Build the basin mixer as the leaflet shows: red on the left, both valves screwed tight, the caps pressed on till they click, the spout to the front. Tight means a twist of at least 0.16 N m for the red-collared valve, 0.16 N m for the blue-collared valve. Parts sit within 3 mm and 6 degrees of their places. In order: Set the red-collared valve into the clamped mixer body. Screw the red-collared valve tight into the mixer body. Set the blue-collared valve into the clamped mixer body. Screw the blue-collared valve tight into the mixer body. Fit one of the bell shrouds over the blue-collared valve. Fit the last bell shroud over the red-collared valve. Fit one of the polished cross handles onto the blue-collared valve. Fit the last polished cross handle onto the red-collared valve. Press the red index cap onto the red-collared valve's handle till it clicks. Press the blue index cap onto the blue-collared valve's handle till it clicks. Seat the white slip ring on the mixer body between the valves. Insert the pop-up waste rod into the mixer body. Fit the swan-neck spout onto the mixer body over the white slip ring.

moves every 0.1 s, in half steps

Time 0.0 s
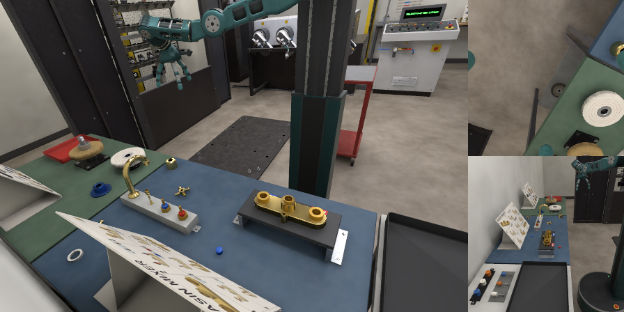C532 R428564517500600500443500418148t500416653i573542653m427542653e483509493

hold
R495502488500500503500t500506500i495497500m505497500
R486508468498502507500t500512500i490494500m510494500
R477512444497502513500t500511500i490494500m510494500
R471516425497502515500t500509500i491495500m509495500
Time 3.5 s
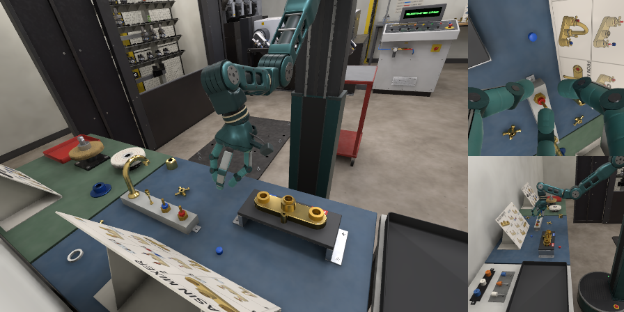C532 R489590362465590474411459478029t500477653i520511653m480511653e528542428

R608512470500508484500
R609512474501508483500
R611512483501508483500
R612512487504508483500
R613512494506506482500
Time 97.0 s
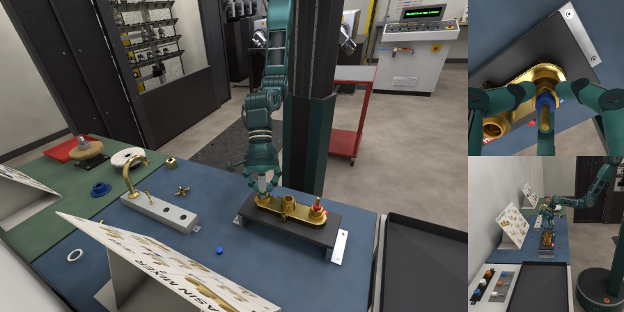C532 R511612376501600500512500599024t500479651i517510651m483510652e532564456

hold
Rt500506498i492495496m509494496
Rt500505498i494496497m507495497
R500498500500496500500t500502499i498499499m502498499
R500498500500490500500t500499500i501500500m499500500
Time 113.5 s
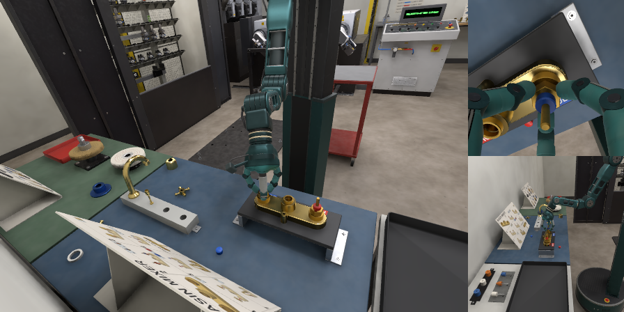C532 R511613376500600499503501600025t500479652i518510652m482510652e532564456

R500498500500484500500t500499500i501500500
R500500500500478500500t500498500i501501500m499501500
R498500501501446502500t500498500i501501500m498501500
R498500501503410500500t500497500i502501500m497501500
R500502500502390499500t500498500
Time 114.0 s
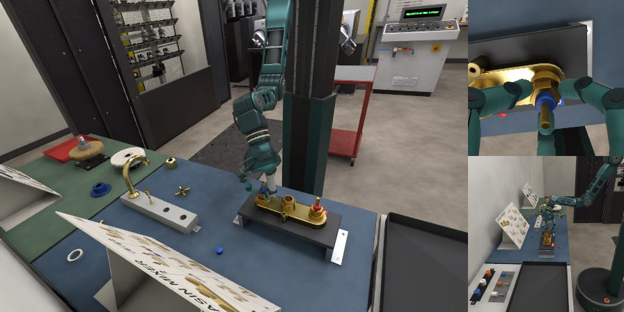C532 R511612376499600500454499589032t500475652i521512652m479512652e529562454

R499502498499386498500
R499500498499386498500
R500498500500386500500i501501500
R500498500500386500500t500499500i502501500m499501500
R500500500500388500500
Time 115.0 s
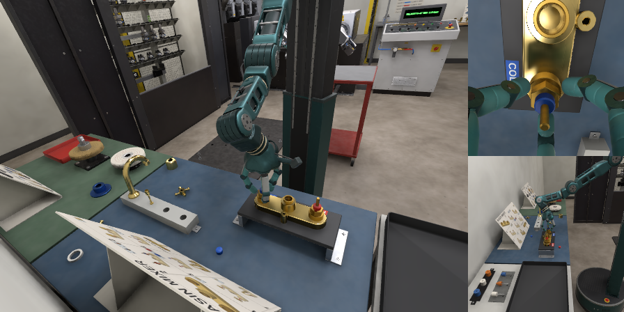C532 R511613376500600499417500445038t500473653i524514653m476514652e518534425

hold
Rt500501500i499499500
R500500500500504500500t500506500i494497500m505497500
R500502500500510500500t500511500i490494500m510494500
R500502500500516500500t500503500i498499499m503499500
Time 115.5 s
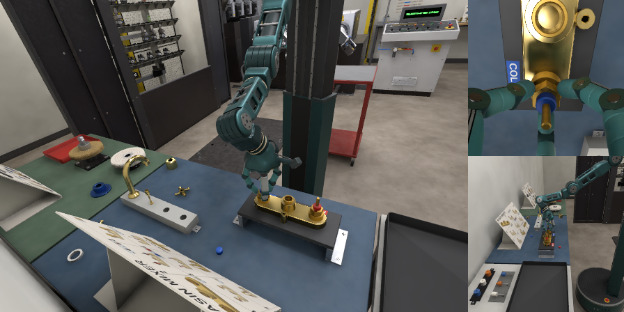C532 R512613376500600500414500449026t500479653i518511653m481511653e519535426

R500500500500526500500t500504498i494497497m505497498
R497502500500558500500t500507496i490494494m508495495
R497502500500592500500i490494496
R498500501500610500500
R498500501499616498500t500509497i491494496m509495496
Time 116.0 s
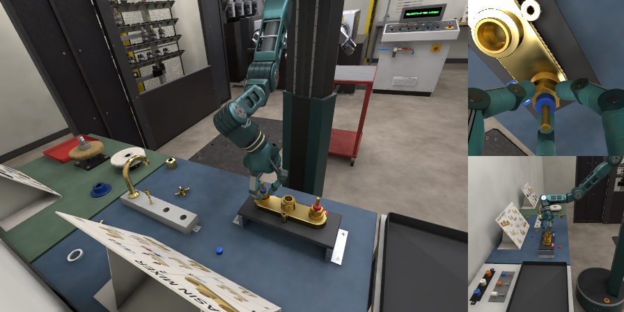C532 R511613376500600501402500517024t500479652i517510652m482510652e520548437

R498500501499614498500t500510496i489494495m510494495
R501500502498614501500i489493494m511493494
R501500502498614501500
R501500502498614501500
R501500502500614500500
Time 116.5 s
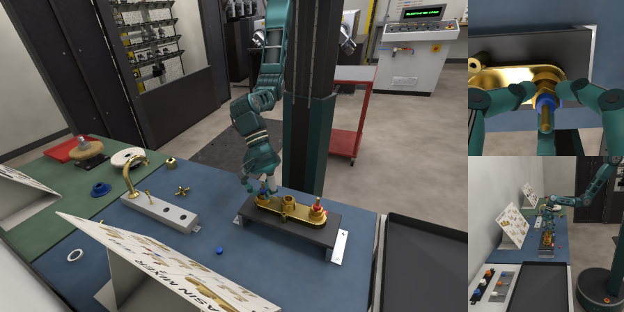C532 R511613376500600500465500594024t500480652i517510652m482510651e528561453

R501498502498606501500
R500498500498566501500
R500498500498524501500
hold
Rt500508496i491494496m508494496
Rt500505498i495496498m505496498
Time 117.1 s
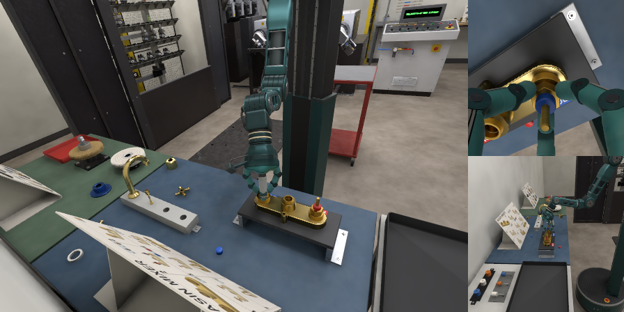C532 R511613376500600499505501600024t500480652i517510652m482510651e532564456

R500498500501496502500t500502499i498499499m502499499
R500498500500490500500t500499500i501500500m499500500
R500498500500486500500t500499500
R500500500500476500500t500498500i501501500m499501500
R500500500500442500500t500498500i502501500m498501500
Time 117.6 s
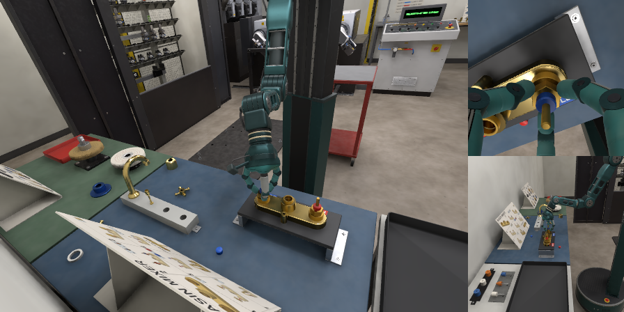C532 R511613376500600500493500600028t500478652i519511652m481511652e531564456

R498500501500408500500t500496500i503502500m497502500
R498500501500390500500t500497500m498501500
R499500498500386500500
R499500498500386500500
R499500498502388499500t500499500i501501500m499501500
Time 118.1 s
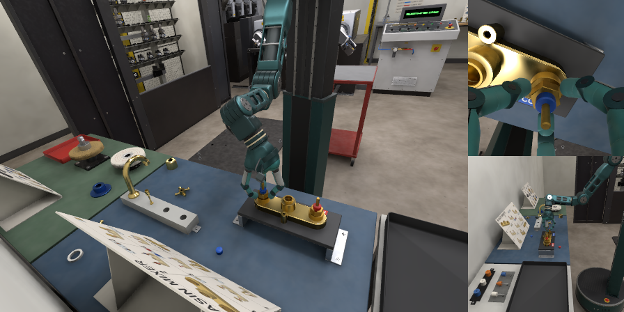C532 R511613376499600500415500552034t500474652i522513652m478513652e523556446

R500500500502386499500
R502498499500386500500
R502498499500392500500
R499498498500402500500m499501500
R500498500502430499500i501500500
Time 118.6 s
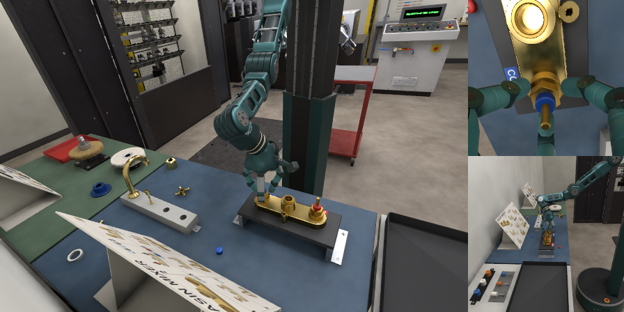C532 R511613376500600499410499457036t500473652i523513652m477513652e519538428

hold
R501500502500494500500
hold
hold
R500500500501504502500t500501500i499499500
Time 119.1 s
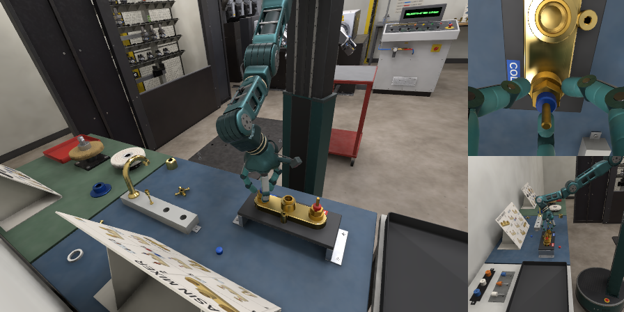C532 R511613376500600499416500445037t500473652i524514652m476514652e518533425

R500500500501510502500t500506500i494497500m505497500
R502500499500516500500t500511500i490494500m509495500
R500500500499526498500t500505500i496497500m509495500
R498500501500558500500t500499500i495497500m504498500
R498502501500594500500t500504498i495497497m503498498
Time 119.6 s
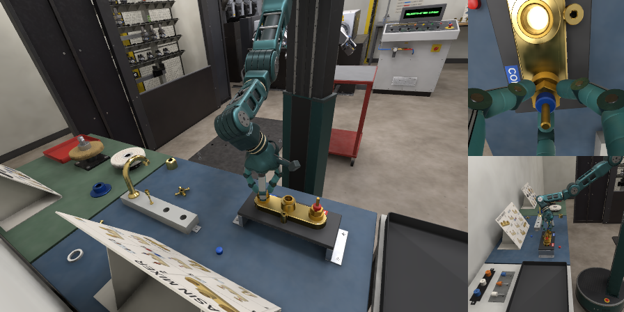C532 R511613376500600500405500467026t500478653i518511653m482511653e519540430

R500502500500612500500t500510496i490494495m507496496
R501502502499614498500t500514494i486492492m512493493
R501500502499614498500
R501500502498614501500t500512495m512493494
R501500502498614501500i487492493
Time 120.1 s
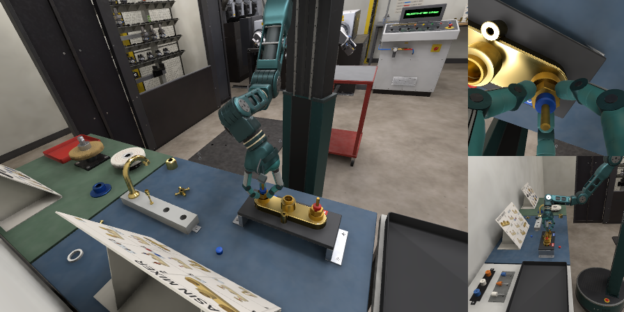C532 R511613376500600501423499564023t500480652i517510652m482510652e524557448

R501500502498614501500i487492493
R501500502500614500500
R501498502498606501500
R502498499498566501500
R502498499498524501500
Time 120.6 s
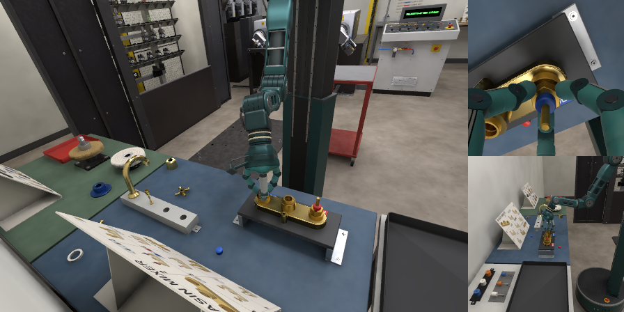C532 R511613376501600500504500600023t500480652i517510652m482510652e532564456

R500498500498504501500
hold
Rt500509497i490493495m509494496
R502498499501494502500t500503499i497498499m503498499
R500498500501490502500t500499500i501500500m499500500
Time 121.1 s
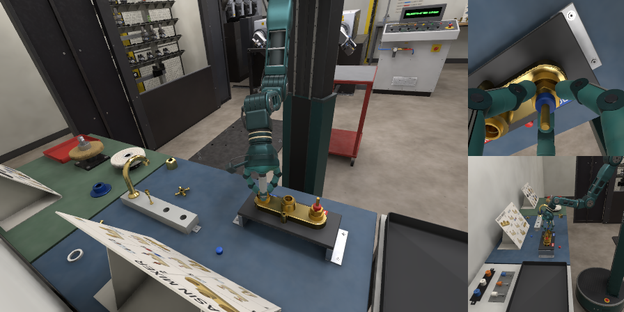C532 R511613376500600500504500600024t500479653i517510653m482510652e532564456

R500500500500486500500t500499500m499501500
R500500500500476500500t500498500i501501500m498501500
R500500500500442500500t500498500i502501500m498501500
R500500500502406499500t500495500i505503500m496502500
R498500501500390500500i505503499
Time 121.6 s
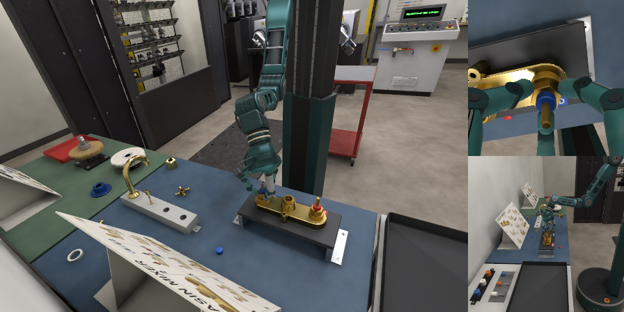C532 R512613376500600500462500592032t500476653i521512653m479512652e529562453

R499500498500386500500
R499500498500386500500i501501500
R499498498502386499500
R500500500502386499500
R500500500500388500500
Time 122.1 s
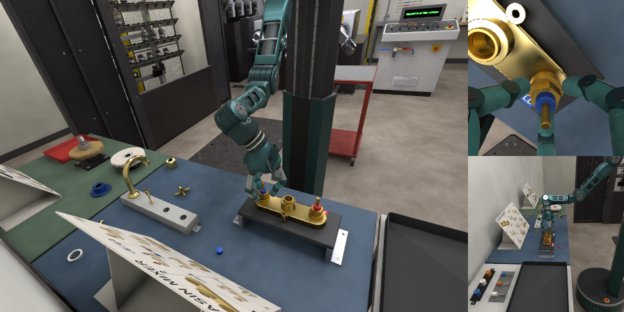C532 R511613376499600500401499513038t500473653i524514653m477513652e520550439

R500498500500394500500
R500498497502400499500
R502498499502430499500
R501498502500470500500
hold
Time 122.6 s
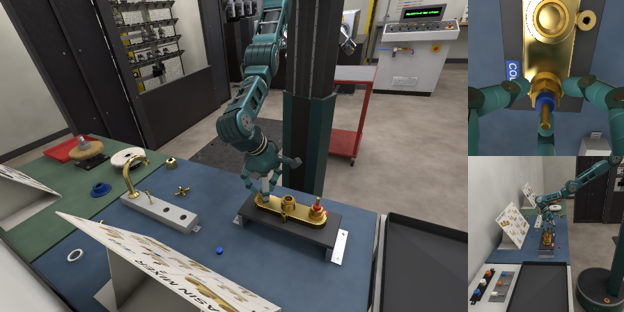C532 R511613376500600499416500445038t500473653i524514653m477513652e518534425

hold
R501500502502504499500t500502500i498499500m501500500
R501502502502508499500t500508500i494496500m506497500
R500502500500510500500t500506500i490494500m509495500
R500502500500516500500t500506500i495497500m504498500
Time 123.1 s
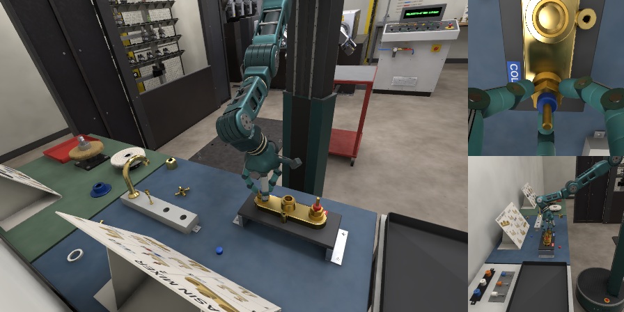C532 R512613376500600500414500449027t500479653i519511653m481511653e519535426

R500500500500550500500i499499500m502499500
R498500501500586500500t500510496i490494495m510494495
R498500501500606500500t500517491i480488488m521488488
R498500501500612500500t500523487i473484481m527484481
R498500501498608501500m526485482
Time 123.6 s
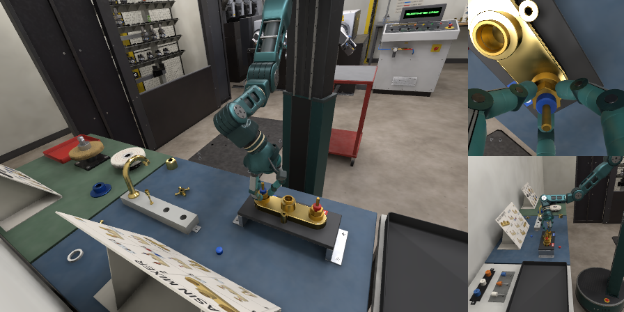C532 R512613376500600501402500520022t500481652i517510652m483510652e521550440

R498498501497598500500t500521489i474485483m526485483
R500498503497580500500
R501498502499558498500
R501496502500534500500
hold
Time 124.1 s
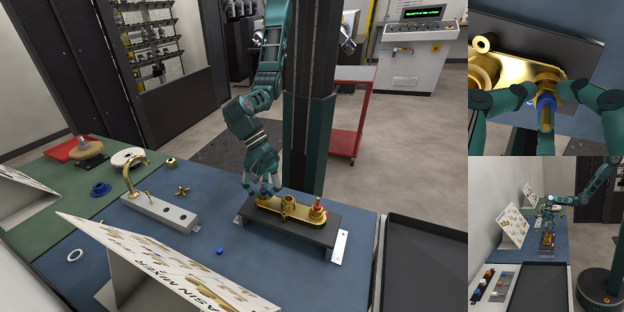C532 R512613376501600500431500573023t500481652i517510652m483510652e525559450

hold
R498498501t500517491i478487487m521488487
R498500501t500507497i491495496m509495496
R498498501t500499500i501500500m499500500
R500496503t500499500
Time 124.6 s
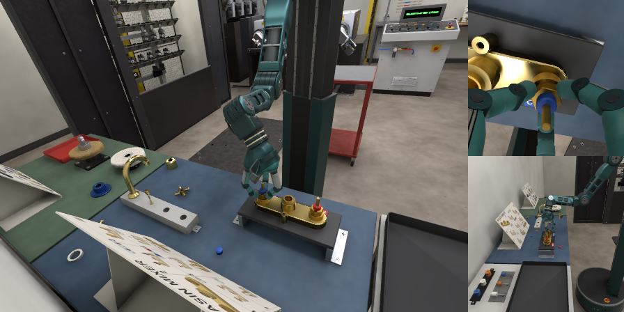C532 R512613376500600500432500573025t500479653i519511653m482511652e525559450

R500484500t500499500i501501500m499501500
R498468501500506500500t500499500i501501500m498501500
R488444510500512500500t500496499i503502499m496502499
R474432525500520500500t500490500i508505500m491505500
R452438543500526500500t500485500i512507500m487507500
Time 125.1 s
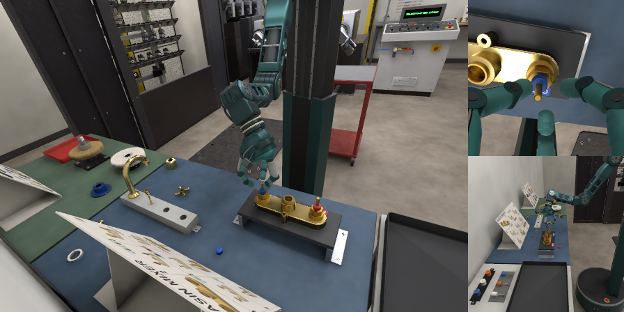C532 R509602378500600499439501579036t500474652i523513653m477513652e525560451

R434456561500528500500t500483500i515508500m485509501
R421474571502528499500m490506500
R417488572503528500500
R415496574501528502500
R417502572501528502500
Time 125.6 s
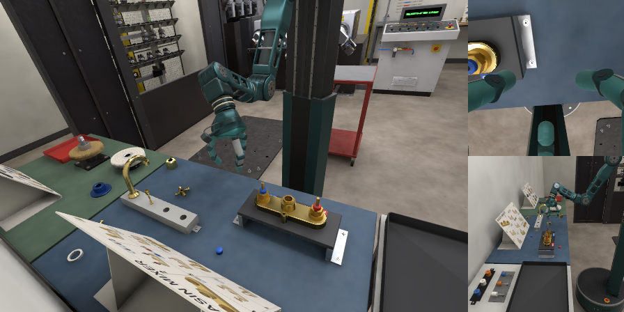C532 R489596396500600499462501592069t500457653i537521653m463521652e519563461

R418506574500528500500
R418510574502528499500
R417512572503528500500
R417514572501528502500
R417516572501528502500
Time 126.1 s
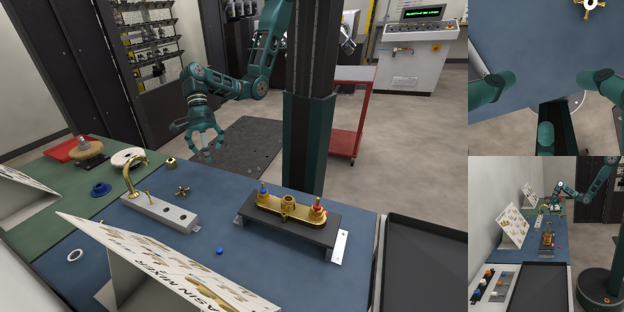C532 R467598416501600499487501599069t500457653i537522653m463521652e514564470

R420518572501528502500
R420520572501528502500
R419522571501530502500
R419522571501530502500
R419524571500528500500
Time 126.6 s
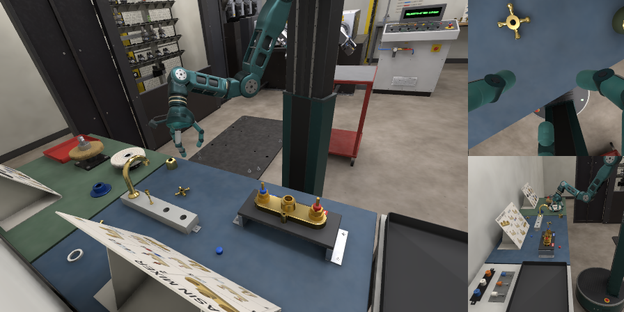C532 R445604436501600500514500599069t500457653i537522653m463521652e506563477

R419528571500528500500
R420530570500528503500
R423534570500528503500
R426540567501528502500
R437548556501526502500
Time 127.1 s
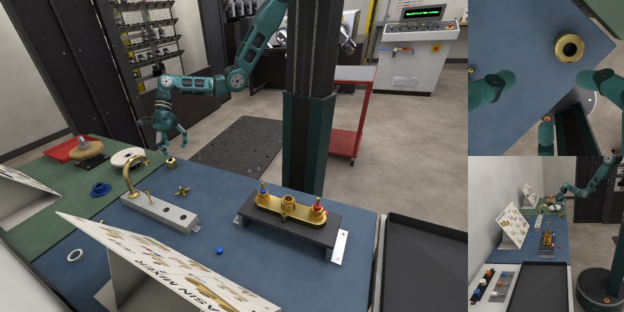C532 R424613454501600499539500592069t500457653i537522653m463521652e495557483

R451554541501522502500
R474548522501514502500
R492532506
R502516499
hold
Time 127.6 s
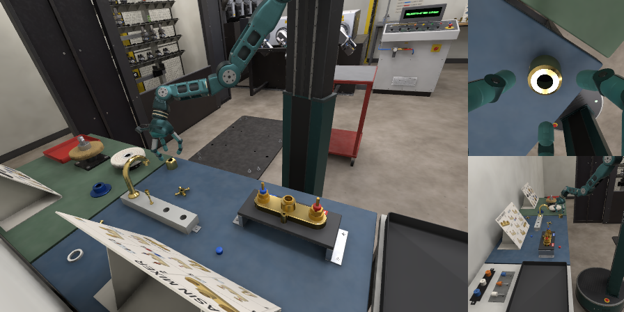C532 R418623460501600500549500587069t500457653i537522653m463521652e490554485

hold
hold
hold
hold
R500502497
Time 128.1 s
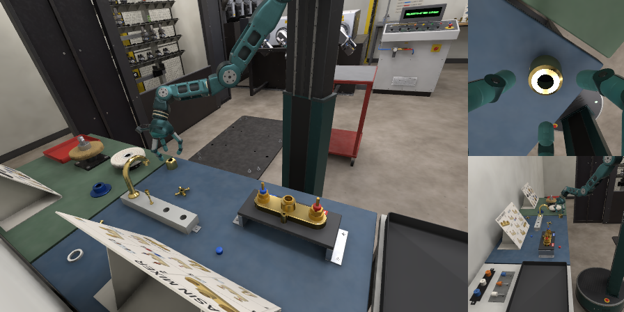C532 R418623460500600500549500587069t500457653i537522653m463521652e491554485

hold
hold
hold
R497512500t500505500i495497500m504498500
R497526500
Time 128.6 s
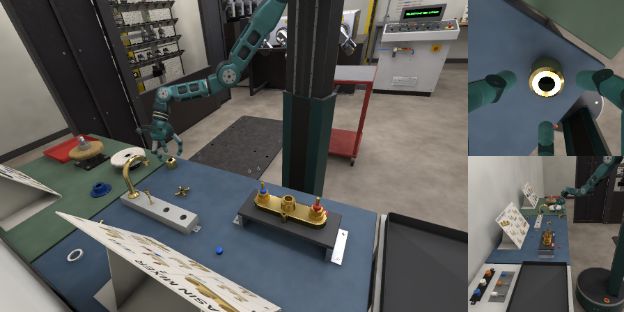C532 R418625460500600500549500587065t500459653i535520653m465520652e490554485

R497538500t500505500m504498500
R497544500t500505500i495497500m504498500
R500538500t500505500i495497500m504498500
R500526500t500505500i495497500m504498500
R500512500t500505500i495497500m504498500
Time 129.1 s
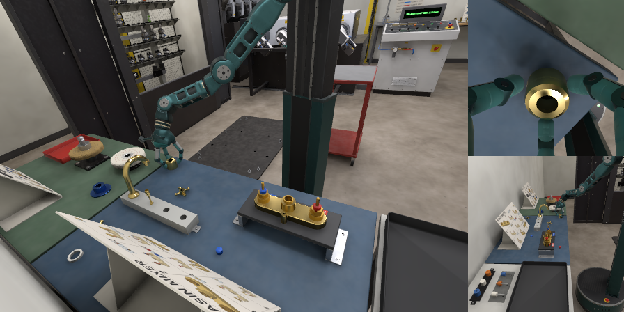C532 R417634460501600500549500587050t500467653i528516653m470517652e485549484

Rt500505500i495497500m504498500
Rt500505500i495497500m504498500
Rt500505500i499500500m504498500
Rt500502499i497498498m503498499
Rt500505498i492495497m507496498
Rt500508497i487493495m511494496
Rt500509497m511494496
R500490500
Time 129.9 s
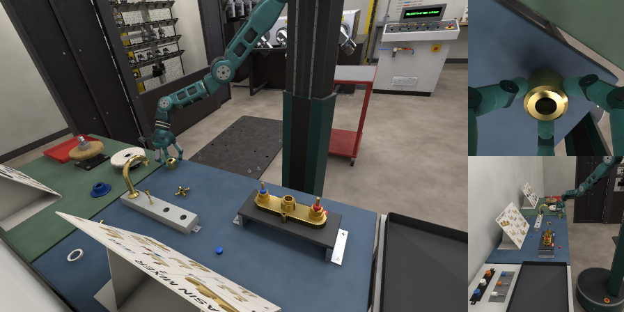C532 R417634460500600500549500587042t500471652i525514652m473515652e485549484

R502478499m511494496
R511456488498496501500
R526436475498490501500
R549432459500488500500
R564436446502488499500
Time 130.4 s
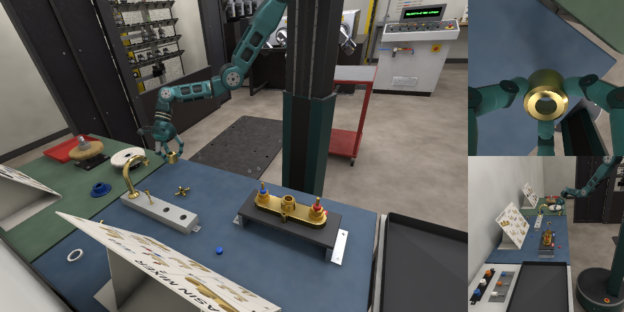C532 R422622455499600499544501590042t500471652i525514652m473515652e495557484

R574446435502486499500
R576452431500486500500
R577458430499486498500
R577462430500486497500
R577464430502486499500
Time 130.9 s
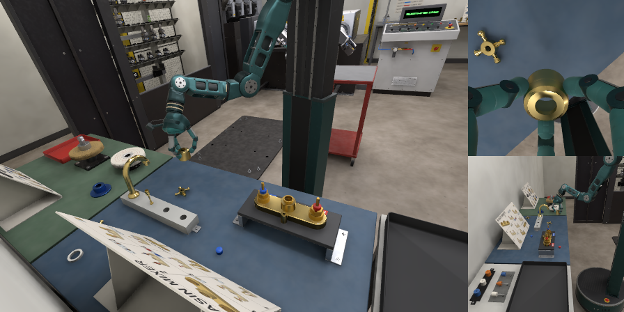C532 R443609437500600500532500595042t500471652i525514652m473515652e509564478

R580466430500486500500
R581468429499486498500
R580470430499486498500
R580472430500486497500
R579474429499486498500
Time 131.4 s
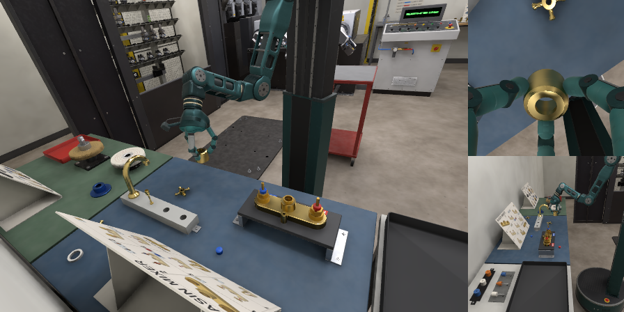C532 R464601418500600500520500598042t500471652i525514652m473515652e517566473

R580474428499486498500
R581476429500486500500
R580476428500488500500
R582478426499488498500
R583480428499486498500
